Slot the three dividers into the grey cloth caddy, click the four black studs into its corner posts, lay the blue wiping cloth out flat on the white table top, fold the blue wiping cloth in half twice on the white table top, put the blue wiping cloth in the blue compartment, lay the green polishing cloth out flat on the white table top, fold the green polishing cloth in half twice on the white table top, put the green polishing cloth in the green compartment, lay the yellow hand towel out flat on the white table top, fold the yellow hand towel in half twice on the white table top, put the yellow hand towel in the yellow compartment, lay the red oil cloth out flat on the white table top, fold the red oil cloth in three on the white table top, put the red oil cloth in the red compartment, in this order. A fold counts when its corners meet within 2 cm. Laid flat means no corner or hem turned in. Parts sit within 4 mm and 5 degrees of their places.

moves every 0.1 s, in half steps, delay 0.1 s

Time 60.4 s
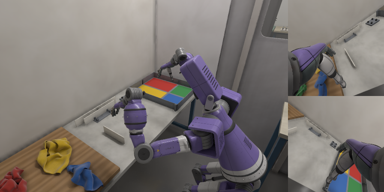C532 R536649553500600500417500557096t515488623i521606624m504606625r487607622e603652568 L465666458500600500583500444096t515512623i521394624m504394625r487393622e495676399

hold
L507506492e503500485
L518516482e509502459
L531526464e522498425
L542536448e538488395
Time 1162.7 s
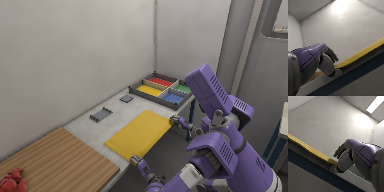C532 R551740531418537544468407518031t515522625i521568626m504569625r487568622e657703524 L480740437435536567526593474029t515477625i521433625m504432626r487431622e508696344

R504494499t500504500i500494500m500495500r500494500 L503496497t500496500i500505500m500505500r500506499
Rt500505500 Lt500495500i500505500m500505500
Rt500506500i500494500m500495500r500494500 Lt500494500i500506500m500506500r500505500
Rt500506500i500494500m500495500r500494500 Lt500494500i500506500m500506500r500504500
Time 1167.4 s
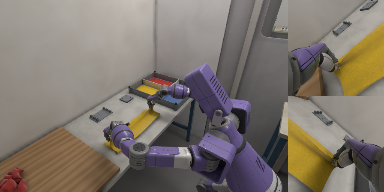C532 R509724564496600502412495547000t515538625i523551626m504551625r487547621e606679535 L439724471497600504570505429000t515463625i520449626m504448627r488453621e491666386

hold
hold
hold
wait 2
R497504503500500498500 L495504503498500500500
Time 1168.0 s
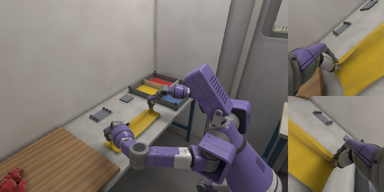C532 R509724564495600502412495547000t515538625i523551626m504551625r487547621e606679535 L439724471497600504570505429000t515463625i520449626m504448627r488453621e491666386

R493508508 L490510508498500498500
R486514511499500496500 L484516512497500497500
R485518514497500497500 L480520513497500497500
R484518512497500497500 L481520515495500497500
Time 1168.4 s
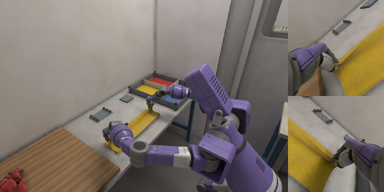C532 R507727566498600501412497547000t515538625i523551626m504551625r487547621e603680534 L436727473498600502570503429000t515463625i520449626m504448627r488453621e491667390

R484518512499500496500 L483518514
R486516511500500498500 L484516512498500498500
R490516510 L486518509
R492516508 L488516509
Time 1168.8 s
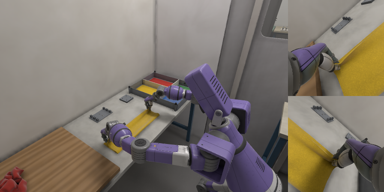C532 R504731569500600500412500547000t515538625i523551626m504551625r487547621e596681532 L433731476500600500570500429000t515463625i520449626m504448627r488453621e492671398

R491516506 L489516507
R493514506 L491512504
R495510503 L493508504
R497506503
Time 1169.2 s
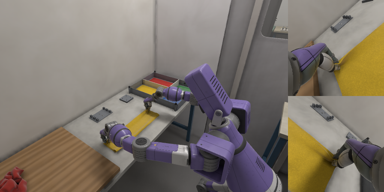C532 R502734570500600500412500547000t515538625i523551626m504551625r487547621e593682530 L431734477500600500570500428000t515463625i520449626m504448627r488453621e493674402

L500502500
hold
R500500500500500498500
hold
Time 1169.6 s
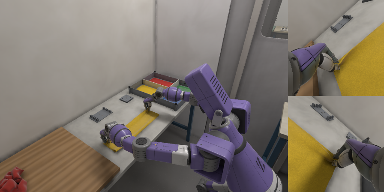C532 R502734570500600500412500547000t515538625i523551626m504551625r487547621e592682529 L430734477500600500570500429000t515463625i520449626m504448627r488453621e494674403

hold
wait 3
R498502500
R497504503 L498502500
R495504503
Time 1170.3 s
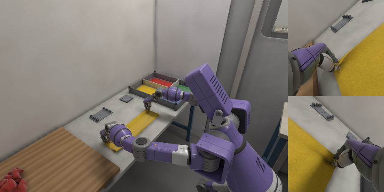C532 R502734570500600500412500547000t515538625i523551626m504551625r487547621e591682529 L430734477500600500570500429000t515463625i520449626m504448627r488453621e494674403

R495502503
hold
hold
hold
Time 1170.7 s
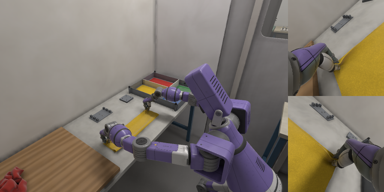C532 R501734571500600500412500547000t515538625i523551626m504551625r487547621e590682528 L430734477500600500570500429000t515463625i520449626m504448627r488453621e494674403

R498500502500500502500 L497502503
R495500503t501518493i497490496m500496498r500501500 L493500506502500502500t501482494i500511496m500507497r499499500
R491500506503500503500t500507497i498500499m500503499r500508501 L492500508503500503500t500493497i501501499m500499498r499493500
R487498507503500505500t500504499i499502500m500502500r500507500 L490498508503498505500t500496498i500499499
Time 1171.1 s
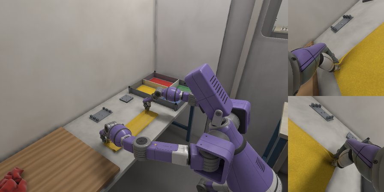C532 R501734571499600500412499547000t515538625i522551626m504551625r487547621e589682528 L430734478500600501570501429000t516463625i521449626m504448627r488453621e494675404

R487498507503500505500t500496499i500507499m500508500r501508500 L490496512505500505500t499502499i500490501m501493499r500489500
R489496505503500505500t501499500i500503499m500504501 L490494510505500503500t499499499i499497499m501498499r500496500
R496484499t501492499i499508498m500510500r500508500 L497484503t499505499i500492498m501493499r500493500
R505470495t500489500i500511499m500511500r500512500 L505472497500500502500t500510500i500491499m500490500r500490500e493474479
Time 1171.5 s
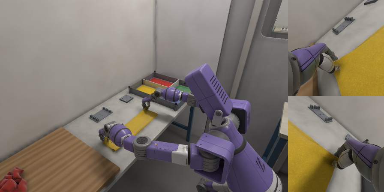C532 R498734572496600502412495547006t515536624i521557625m504557625r488556621e588682527 L427734480497600504570505429006t515464624i521442626m504443625r487443621e495675406

R511462495t500485500i500515500m500514500 L510464492t500515500i500486500m500486500r501490500
R513460495t500485500i500515501m500514500r500512500 L512462491t500516501i500485501m499485501r501488500
R511460493t500490500r500511500e521478514 L510462492t500511500r500488500
R510466490 L510464492m500494500
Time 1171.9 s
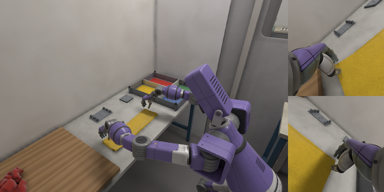C532 R500726571495600503412494547035t515522624i521572625m504572625r488569621e592680530 L429726479495600504570506429033t515477624i521429625m504429625r488432621e493670401

R508472492i500501500 L507470494
R505482495500500500500 L505478497
R502492500 L502488498
L500496500
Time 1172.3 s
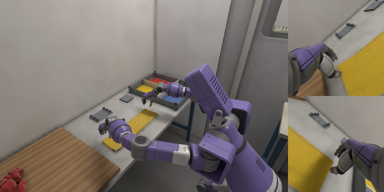C532 R501720570495600503412494547045t515517624i521577625m504577625r488577621e595677532 L431720478496600504570506429045t515483624i521423625m504423625r487423621e492666398

hold
hold
hold
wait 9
L512502491497498497500m500501500
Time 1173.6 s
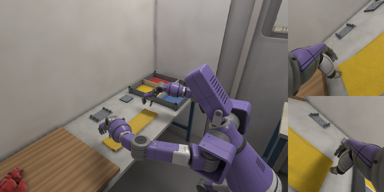C532 R501720570495600503412494547045t515517624i521577625m504577625r488577621e595677532 L431719478496600504570506429045t515483624i521423625m504423625r487423621e492666397

L529506483494496491500t500499500m499500500r500501500
L546508475489496488500i500501500m500501500
L557512469486494485500t500498500i500502500m500502500r500502500e496480474
L558510467484494483500t500496500i500503500m500501500
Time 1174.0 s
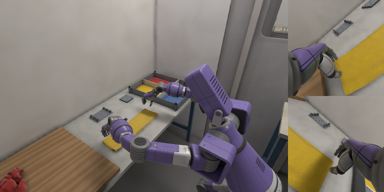C532 R501720570495600503412494547045t515517624i521577625m504577625r488577621e595677532 L438721473502600498572497431043t515482624i521424625m504424625r487423621e492664393

L556510465483494481500t500499500i500502500m500502500
L550514468484494485500t500497500i500502500m500501500r500501500
L541516474487496489500t500501500i500499500
L525518484494498491500i500499500
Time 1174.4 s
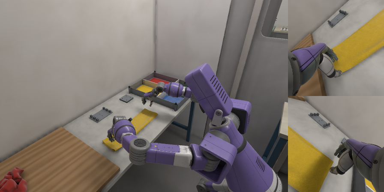C532 R501720570495600503412494547045t515517624i521577625m504577625r488577621e595676532 L450724466514598487574481435038t515480624i521426625m504426625r487425621e492661388

L511518493i500499500
L506520499
L504518499
L504520499
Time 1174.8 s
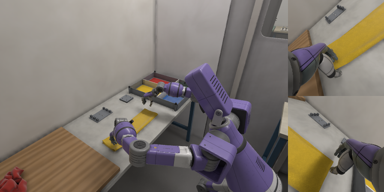C532 R501720570495600503412494547045t515517624i521577625m504577625r488577621e595676532 L453728464517598486574478436040t515481624i521425625m504426625r487425621e491663387

L503520497
L503518497
L502512498
hold
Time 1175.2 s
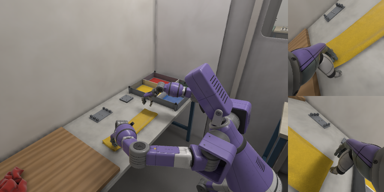C532 R501720570495600503412494547045t515517624i521577625m504577625r488577621e595676532 L454732464517598486574478436040t515481624i521425625m504426625r487425621e491665386

hold
L500500500
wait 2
L502502500
L504504499e500492500
L505504497
L505500495
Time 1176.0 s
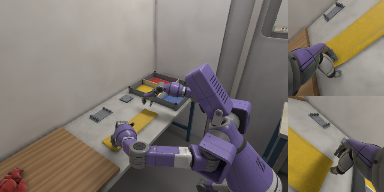C532 R501720570495600503412494547045t515517624i521577625m504577625r488577621e595676532 L454732463517598486574478436040t515481624i521425625m504426625r487425621e491664386

R500498500 L507500494
L507502494
L505502495
L505500497
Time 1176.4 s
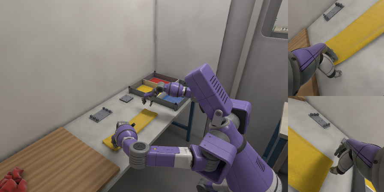C532 R501720570495600503412494547045t515517624i521577625m504577625r488577621e595676532 L456733462517598486574478436040t515481624i521425625m504426625r487425621e491664384

L505498497
L505500495
hold
hold
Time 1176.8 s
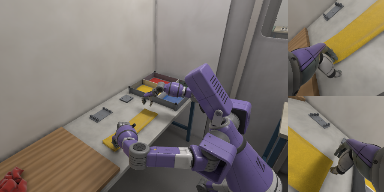C532 R501720570495600503412494547045t515517624i521577625m504577625r488577621e595676532 L457733462517598486574478436040t515481624i521425625m504426625r487425621e491664383

hold
L498496500
L496490499
L492488502
L489490505
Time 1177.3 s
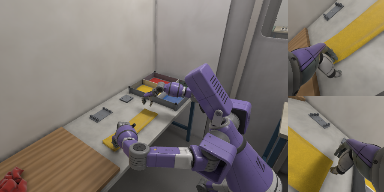C532 R501720570495600503412494547045t515517624i521577625m504577625r488577621e595676532 L457732461517598486574478436040t515481624i521425625m504426625r487425621e491663383

L486496509
L486504511
L492508508
L497510503
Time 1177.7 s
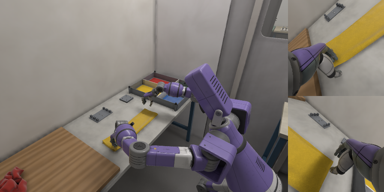C532 R501720570495600503412494547045t515517624i521577625m504577625r488577621e595676532 L454731463517598486574478436040t515481624i521425625m504426625r487425621e491664386

L500514498
L502514498
L503508497
L507504496
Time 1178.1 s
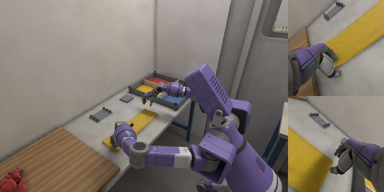C532 R501720570495600503412494547045t515517624i521577625m504577625r488577621e595676532 L453734463517598486574478436040t515481624i521425625m504426625r487425621e491665386

L507500494
L507500494
L507500494
L507500494
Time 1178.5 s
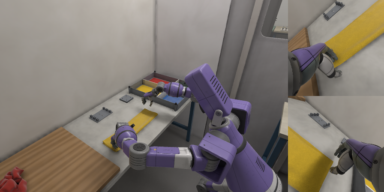C532 R501720570495600503412494547045t515517624i521577625m504577625r488577621e595676532 L455734462517598486574478436040t515481624i521425625m504426625r487425621e491665384

L507500496
L505500497
hold
hold
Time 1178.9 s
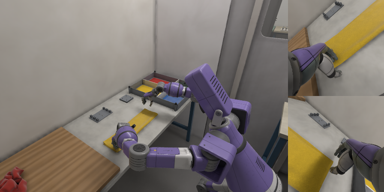C532 R501720570495600503412494547045t515517624i521577625m504577625r488577621e595676532 L456734461517598486574478436040t515481624i521425625m504426625r487425621e491665383

hold
R509496494t500497500i500503500m500503500r500503500 L500486500t500502500i500499500m500498500r500498500
R519492485 L500470500t500503500i500497500m500497500r500497500
R529488475500502500500t500493500i500507500m500507500r500508500 L504456501500504500500t500505500i500495500m500495500r500495500
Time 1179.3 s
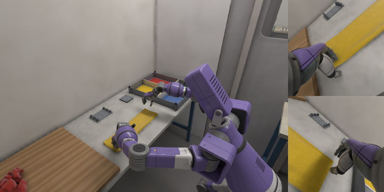C532 R502719569495600503412494547048t515516624i521578625m504578625r488578621e596676532 L456732461517598486574478436042t515482624i521425625m504425625r487424621e491664383

R530488469500504500500t500498500i500502500m500502500r500502500 L511454502500508500500t500502500i500498500m500498500r500498500e503472493
R522494469498510500500t500494500i500506500m500506500r500506500 L513468503502518502500t500505500i500495500m500495500r500495500
R513500468498516498500t500498500i500502500m500502500r500502500 L515486503504526501500t500502500i500498500m500498500r500498500
R509504467498518498500t500494500i500506500m500506500r500506500 L516498500506530501500t500506500i500495500m500495500r500494500
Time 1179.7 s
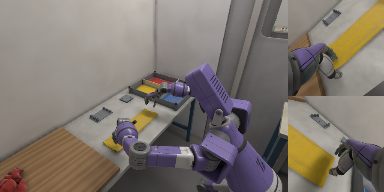C532 R508717562495600503415494552059t515510624i521584625m504584625r488584621e605676535 L459724462514598485567479429051t515486624i521420625m504420625r487419621e492660381

R507502466500518498500t500498500i500502500m500502500r500502500 L515498501506532501500t500502500i500498500m500498500r500498500
R506502464500518498500t500494500i500505500m500505500r500505500 L517496504506532499500t500506500i500495500m500495500r500495500
R506502462498518498500t500497500i500502500m500502500r500502500 L519496504506532499500t500502500i500498500m500498500r500498500
R508502463498518498500t500495500i500505500m500505500r500505500 L519498504506532501500t500506500i500494500m500494500r500495500
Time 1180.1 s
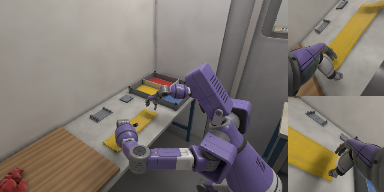C532 R510718555496600503423495564068t515505624i521589625m504589625r488589621e606676536 L462723462511598487548483414060t515491624i521416625m504416625r487415621e492662378

R508502461500518500500t500498500i500502500m500502500r500502500 L519500504506534501500t500502500i500498500m500498500r500498500
R508504463500518500500t500496500i500504500m500504500r500504500 L519500504506532501500t500506500i500494500m500494500r500495500
R506504464498518498500e489496498 L519500504504532501500t500502500i500498500m500498500r500497500
R506506464498518498500t500496500i500504500m500504500r500504500 L519498504504532501500t500506500i500495500m500495500r500494500e500504498
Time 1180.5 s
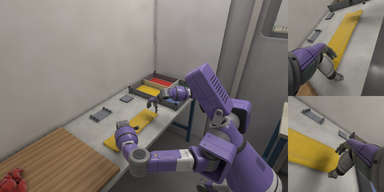C532 R512719547496600503433495574076t515501624i521592626m504592625r488593621e606677535 L466723463507599489526488404070t515496624i521410626m504411625r487410621e492664375

R506506464500518498500 L519500504506532499500t500503500i500498500m500498500r500497500
R506506464500518498500t500496500i500504500m500504500r500504500 L519498504506532501500t500505500i500495500m500495500r500495500
R506504464500518498500 L517500502506532501500i500497500m500497500r500498500
R508504463498518498500t500496500i500504500m500504500r500504500 L519498502506532499500t500505500i500495500m500494500r500495500
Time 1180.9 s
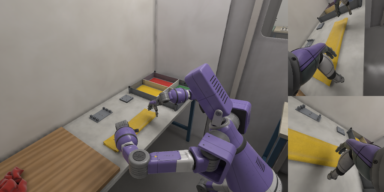C532 R513720539497600503444496583085t515497624i521597626m504597625r487597622e603677535 L470723464504600492501492400079t515501624i521406626m504406625r487405622e492666375

R508504463498516498500 L519498502504532499500t500503500i500497500m500497500r500497500
R509502465500518498500t500497500i500503500m500504500r500504500 L519498504504532501500t501505500i500495500m500495500r500495500
R507504466500518498500t501498500i500502500 L519500504506532501500t501503500i500497500
R507504466500518498500t501497499i500503499m500503500r500503500 L519498502506532501500t500504500i500496500m500495500r500495500e499504506
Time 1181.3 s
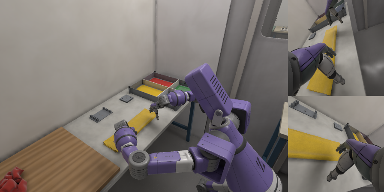C532 R515720531498600502456497590094t514493624i521601625m504601625r487601622e599678533 L474722465502600495477496403090t515506624i521400626m504401625r487400622e492669376

R508504463500518498500m500503500r500503500 L519498502504532501500
R510504463498518498500t500497499i500503499m500503500r500503500e479500490 L519498504504530501500t500504499i500496499m500496500r500496500
R510504463498518498500t500498500i500501500m500501500r500501500 L517500504506530499500t500502500i500499500m500498500r500498500
R508504470500514500500t500497500i500502500m500502500r500502500 L513500501504526499500t500503499i500497499m500497500r500497500
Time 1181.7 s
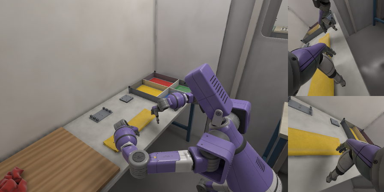C532 R517721523499600501469498595096t515490623i521605624m504604625r487605622e594679531 L479722466500600499454499411096t515510624i521396625m504396625r487395622e491670378

R503504477500510500500m500502500 L508500500502518500500
L506498501502510500500
hold
R500500500
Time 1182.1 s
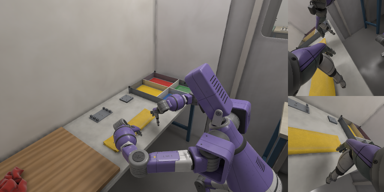C532 R518722519499600501475498597096t515488623i521604625m504606625r487607622e591680529 L480722466501600501444501417096t515512623i521394624m504394625r487393622e491671380

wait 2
B505499500
B518498500
B533496500
L493506506 B545495500
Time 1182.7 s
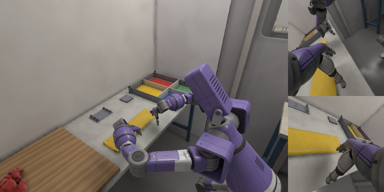C532 R516721520499600502474498597096t515488623i521604625m504606625r487607622e589680531 L479721467500600501444501417096t515512623i521394624m504394625r487393622e489671382

B553494500
B555494500
B551494500
B543495500
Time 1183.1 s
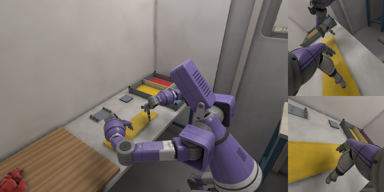C532 R499722536499600501474498597096t515488623i521604625m504606625r487607622e573680546 L462722483501600501444501417096t515512623i521394624m504394625r487393622e473671397

B532496500
B516498500
hold
R505496495
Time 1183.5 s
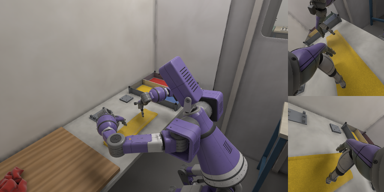C532 R488722547500600501474499597096t515488623i521604625m504606625r487607622e562680556 L451722494501600501444501417096t515512623i521394624m504394625r487393622e462671407

hold
hold
hold
hold
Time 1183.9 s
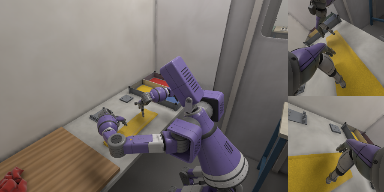C532 R489722546499600501474499597096t515488623i521604625m504606625r487607622e563680556 L452722493501600501444501417096t515512623i521394624m504394625r487393622e463671406

hold
hold
hold
hold
